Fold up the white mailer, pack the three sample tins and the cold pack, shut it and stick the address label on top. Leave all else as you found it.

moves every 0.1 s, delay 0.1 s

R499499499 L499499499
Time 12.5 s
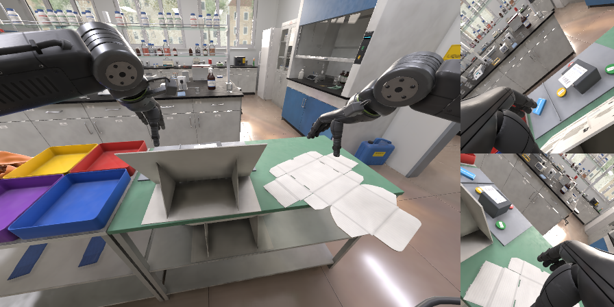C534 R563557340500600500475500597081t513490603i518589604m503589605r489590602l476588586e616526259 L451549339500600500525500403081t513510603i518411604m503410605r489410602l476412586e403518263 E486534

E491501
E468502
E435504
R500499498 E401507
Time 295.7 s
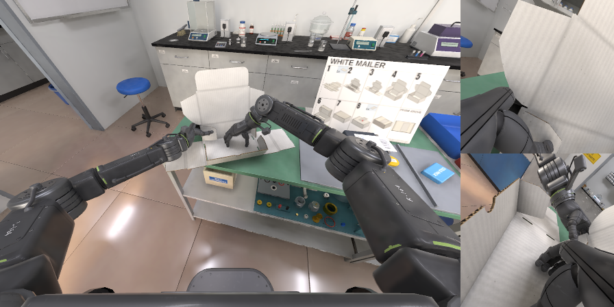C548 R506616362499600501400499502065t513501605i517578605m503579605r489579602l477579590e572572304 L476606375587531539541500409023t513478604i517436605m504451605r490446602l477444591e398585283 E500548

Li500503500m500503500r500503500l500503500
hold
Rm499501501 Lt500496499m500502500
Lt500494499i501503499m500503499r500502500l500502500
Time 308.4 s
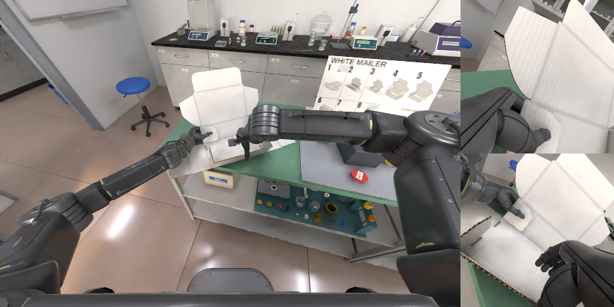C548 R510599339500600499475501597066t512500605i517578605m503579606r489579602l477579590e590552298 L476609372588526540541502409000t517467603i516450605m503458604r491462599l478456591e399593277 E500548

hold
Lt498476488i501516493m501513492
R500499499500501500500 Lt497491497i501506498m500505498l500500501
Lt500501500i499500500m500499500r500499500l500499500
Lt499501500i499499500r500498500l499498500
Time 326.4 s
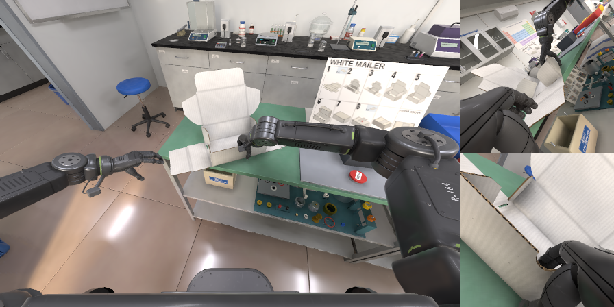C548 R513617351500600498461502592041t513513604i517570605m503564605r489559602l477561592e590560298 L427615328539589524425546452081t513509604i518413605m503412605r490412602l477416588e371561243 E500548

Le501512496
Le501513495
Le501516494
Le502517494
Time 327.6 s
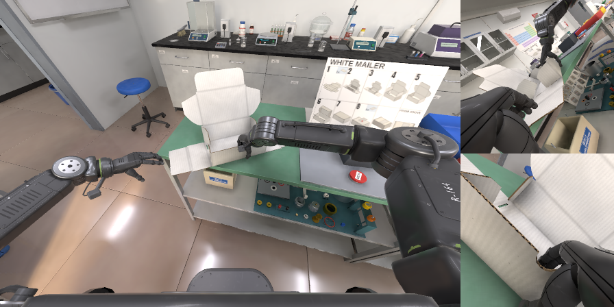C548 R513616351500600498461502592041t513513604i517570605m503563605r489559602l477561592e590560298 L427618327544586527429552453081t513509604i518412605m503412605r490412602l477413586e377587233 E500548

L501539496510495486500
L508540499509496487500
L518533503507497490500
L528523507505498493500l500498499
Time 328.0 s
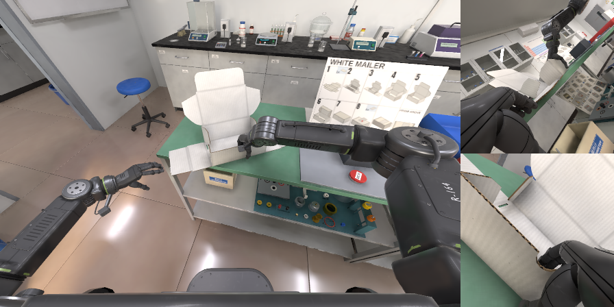C548 R513616351500600498461502592041t513513604i517570605m503563605r489559602l477561592e590560298 L427630326555573539441568456081t513510603i518413605m503411605r490410602l476414587e389604228 E500548

L532512509e516517507
L529505509
L520502506
L511500503
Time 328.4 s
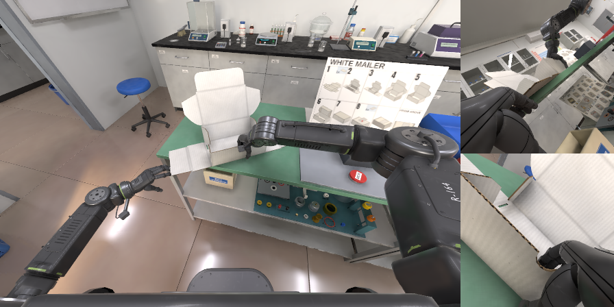C548 R513617351500600498461502592041t513513604i517570605m503563605r489559602l477561592e590560298 L436634328558570542445572458081t513511603i518413605m503411605r490410602l476412586e393609230 E500548

L505500501
hold
hold
Lm500499499
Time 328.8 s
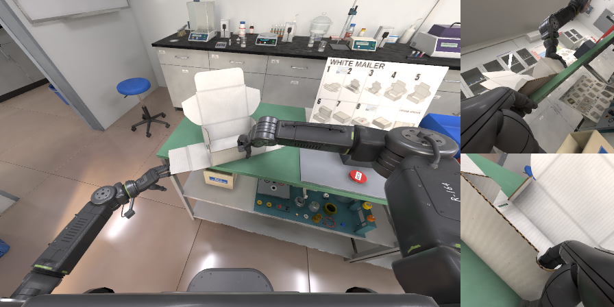C548 R513617351500600498461502592041t513513604i517570605m503563605r489559602l477561592e590560298 L438634329558570542445572457081t513511603i518412605m503411605r490410602l476412586e393609231 E500548

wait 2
L501500501
Lm501499500
hold
L501500501m500500501
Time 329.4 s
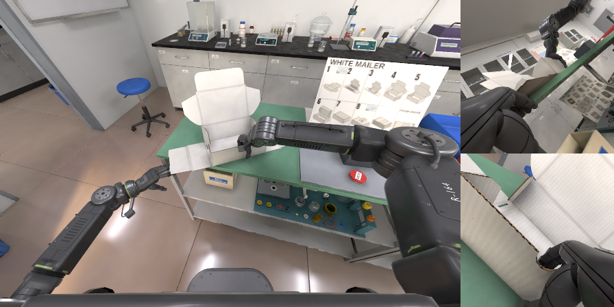C548 R513617351500600498461502592041t513513604i517570605m503563605r489559602l477561592e590560298 L438634329558569542445572458081t513511603i518412605m504410605r490410602l476412586e393609231 E500548

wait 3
L503496500501500500500
L505492500
L506485500501500501500
L505479501500501502500
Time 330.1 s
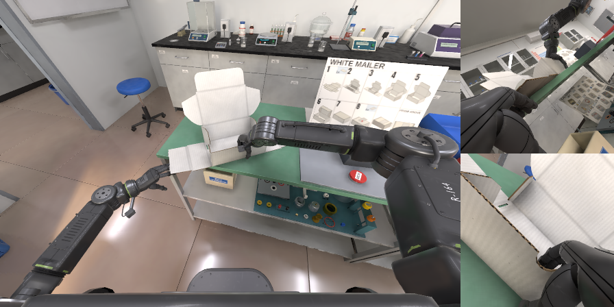C548 R513617351500600498461502592041t513513604i517570605m503563605r489559602l477561592e590560298 L439633329558569543445572458081t513511603i518412605m503410606r490410602l476412586e393609231 E500548

L503475502499502503500
L502474503497503504500m500500499e480478510
L501473504496504505500
L501473503496505506500
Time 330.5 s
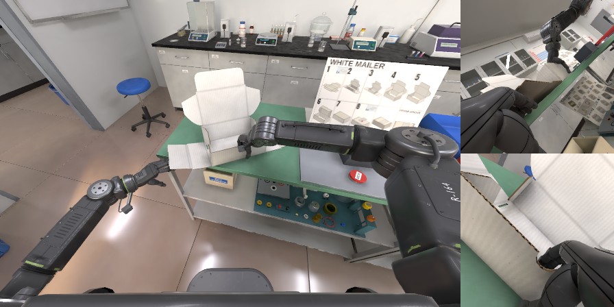C548 R513617351500600498461502592041t513513604i517570605m503563605r489559602l477561592e590560298 L440625330556572540441569458081t513511603i518412605m503411605r490410602l476412586e387603233 E500548

L502473504496505506500
L504474504496505506500
L505474505496505506500
L507475505497505506500
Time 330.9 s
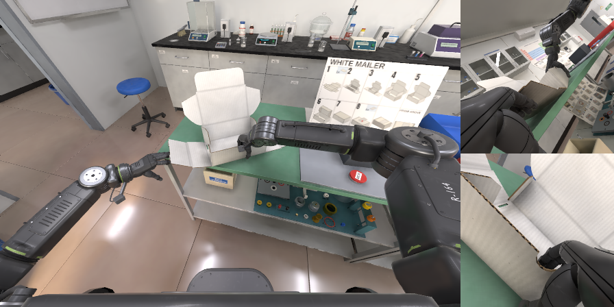C548 R513617351500600498461502592041t513513604i517570605m503563605r489559602l477561592e590560298 L440618331554577535435564458081t513511603i518412605m503411605r490410602l476412586e383596237 E500548

L508475506497505506500
L509476507497505506500m500498500
L510475508497505506500
L512476508497505506500
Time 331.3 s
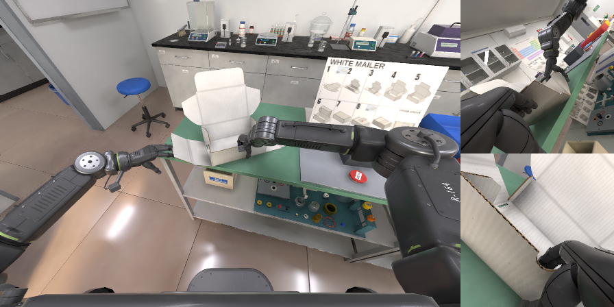C548 R513617351500600498461502592041t513513604i517570605m503563605r489559602l477561592e590560298 L443609333549582528428557460081t513511603i518412605m503411605r490410602l476412586e379589245 E500548

L513476508496505507500m500499500
L515477508496505507500
L516478509496505508500
L517479510497505508500
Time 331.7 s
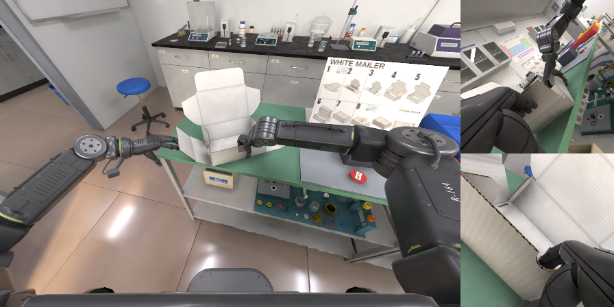C548 R513616351501600498461502592041t513513604i517570605m503563605r489559602l477561592e590560298 L446602335545587522422550462081t513511603i518412605m503411605r490410602l476412586e380586252 E500548

L519481511497506508500
L520482512497506508500
L521484512497505508500
L522485511497504509500
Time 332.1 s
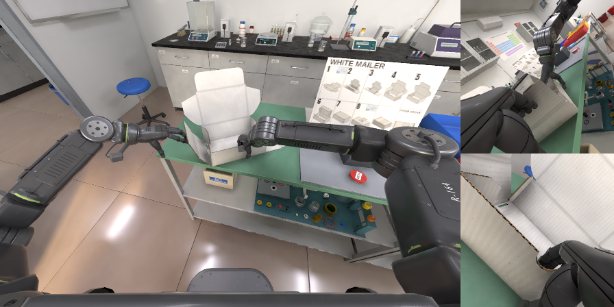C548 R513616351501600498461502592041t513513604i517570605m503563605r489559602l477561592e590560298 L452595339537592515415540466081t513511603i518412605m504410605r490410602l476412586e385585265 E500548

L523486512497503509500
L523487512497502509500
L520490510497501507500
L516493507498501505500
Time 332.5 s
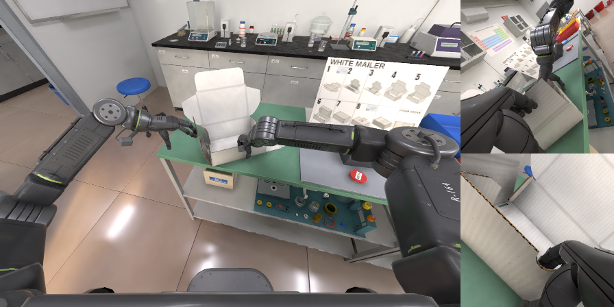C548 R513616351500600498461502592041t513513604i517570605m503563605r489559602l477561592e590560298 L458591342529595510410531468081t513511603i518412605m504410605r490410602l476412586e389583273 E500548

L510496504
L505498502500500502500
hold
hold
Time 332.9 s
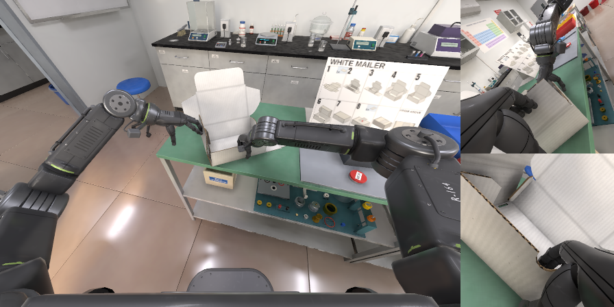C548 R513616351500600498461502592041t513513604i517570605m503563605r489559602l477561592e590560298 L462589344524597508409526468081t513511603i518412605m503410605r490410602l476412586e392582278 E500548

L501500500
hold
hold
L504499501e499494503
L507498503499501501500
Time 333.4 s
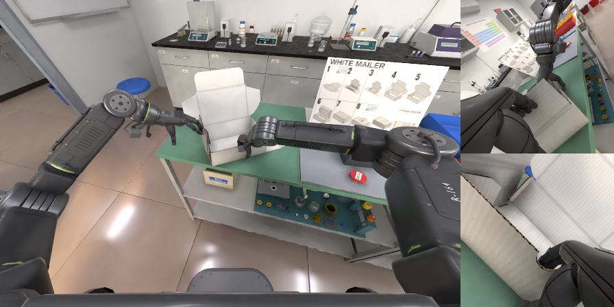C548 R513616351500600498461502592041t513513604i517570605m503563605r489559602l477561592e590560298 L462589344524597509409525468081t513511603i518412605m503410605r490410602l476412586e392581279 E500548

L511497506499501502500e504489510
L514498507499500503500
L516499507499500504500
L518501507499500504500
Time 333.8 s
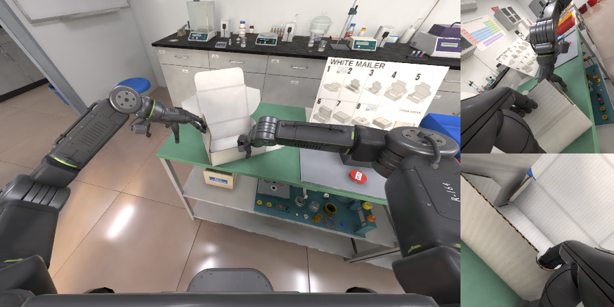C548 R513617351500600498461502592041t513513604i517570605m503563605r489559602l477561592e590560298 L466589346521597507408522468081t513511603i518412605m504410605r490410602l476412586e394578282 E500548

L518502507498500504500e512493515
L518504506499500504500
L517505506499500504500m499497499e510490513
L517507505499500505500
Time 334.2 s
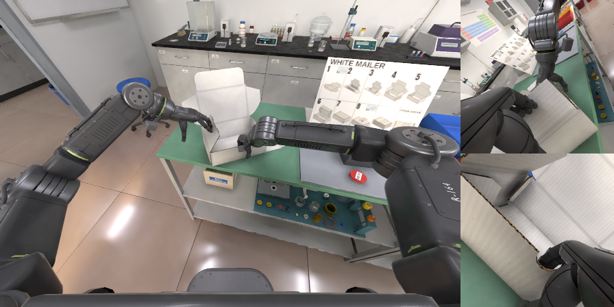C548 R513616351500600498461502592041t513513604i517570605m503563605r489559602l477561592e590560298 L471590348517598505407518468081t513511603i518412605m504413605r490410602l476412586e398576287 E500548

L516509505499500505500m499495499
L514511504498500505500
L512513503498500504500m500494499
L510514503499500504500
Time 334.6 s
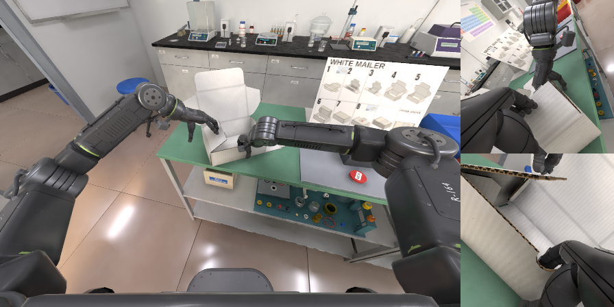C548 R513617351500600498461502592041t513513604i517570605m503563605r489559602l477561592e590560298 L475593349512599504406513468081t513511603i518412605m503411605r490410602l476412586e401575289 E500548

L508513502499500504500m500496500
L506511502m500496500
hold
L503506501499500502500
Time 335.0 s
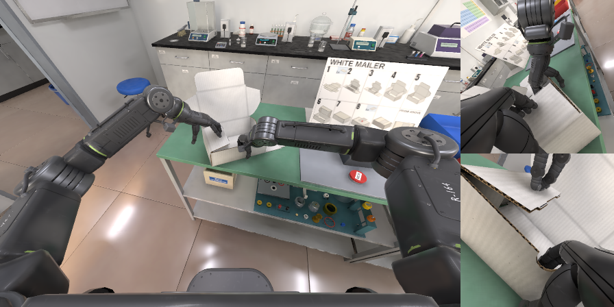C548 R513617351501600498461502592041t513513604i517570605m503564605r489559602l477561592e590560298 L477596350509600503406509468081t513510603i518412605m503411605r490410602l476412586e404576291 E500548

hold
Lm500494500
hold
hold
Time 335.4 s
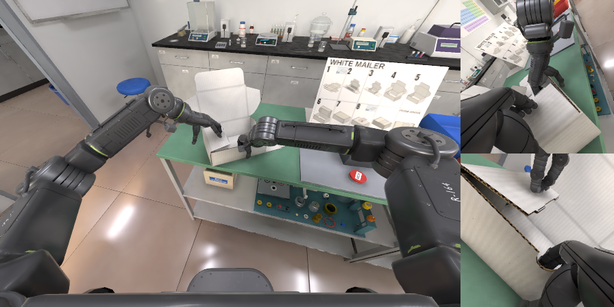C548 R513617351501600498461502592041t513513604i517570605m503564605r489559602l477561592e590560299 L477596350508600503406509467081t513510603i518412605m503412605r490410602l476412586e404576292 E500548

Lm500493500
hold
hold
L501503500m500493499
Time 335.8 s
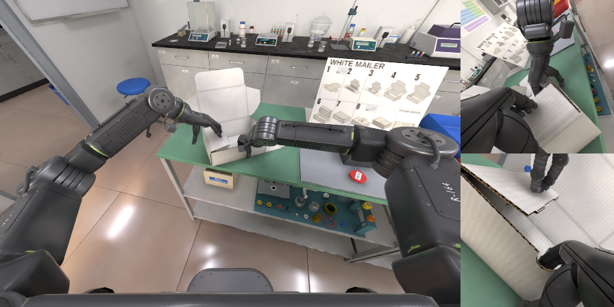C548 R513617351501600498461502592041t513513604i517570605m503564605r489559602l477561592e590560299 L477596350508600503406509467081t513510603i518412605m503411606r490410602l476412586e404576292 E500548

L501502500m500493499
L500501500
L500500501e499495501
L498500505
L497500510m500498500e501491504
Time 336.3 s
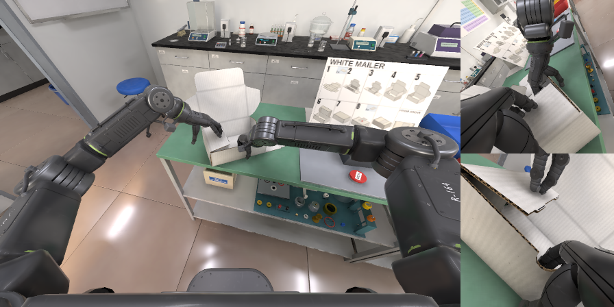C548 R513617351500600498461502592041t513513604i517570605m503563605r489559602l477561592e590560298 L477596350508600503406508468081t513510603i518412605m504406605r490410602l476412586e404576291 E500548

L496501514m499500500
L495502516m499502500e503490505
L494501516m499504501
L494501515m499505501
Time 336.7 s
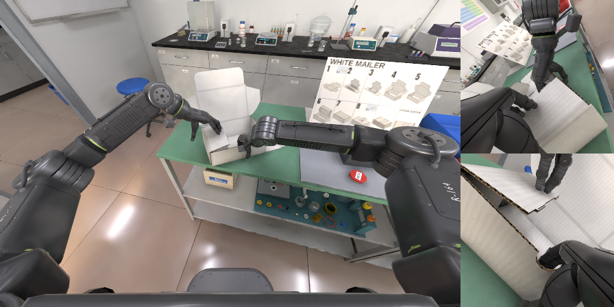C548 R513616351500600498461502592041t513513604i517570605m503563605r489559602l477561592e590560298 L475596355508600502406508468081t513510603i518412605m504405604r490410602l476412586e404572293 E500548

L496500510m499505501
Lm499505501
Lm499505501
L500501501m499505501
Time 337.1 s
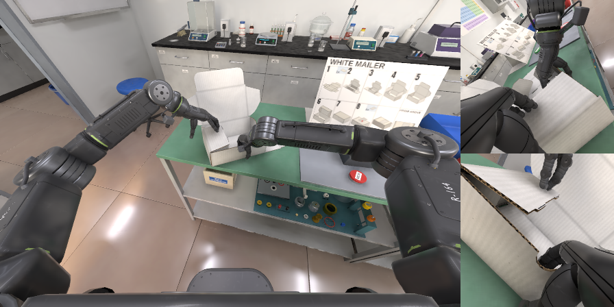C548 R513617351500600498461502592041t513513604i517570605m503563605r489559602l477561592e590560298 L474596357508600502406508468081t513511603i518412605m504408605r490410602l476412586e405571294 E500548

Lm499504501
Lm499504501
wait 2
R502507496498500499500
R502501496501500500500
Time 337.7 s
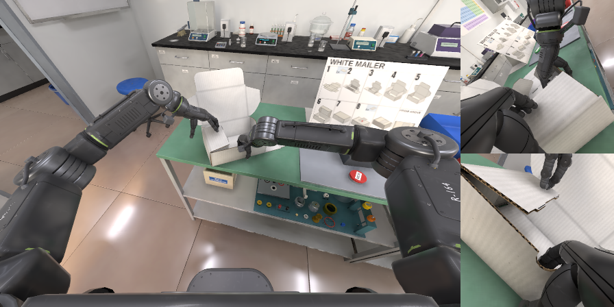C548 R513617351500600498461502592041t513513604i517570605m503563605r489559602l477561592e590560298 L474596357508600503406508468081t512510603i518412605m503410605r490410602l476412586e405571294 E500548

R501492496504500501500t500493501i501501501m500506501r500506500l500503501
R501482495509501503500t500497500i501499500m500505500r500510500l500510500
R499473496513501505500t500494500i500505500m500509500r500513500l500513499
R500504499498500499500m500505500l500510499 L500499499500500500500
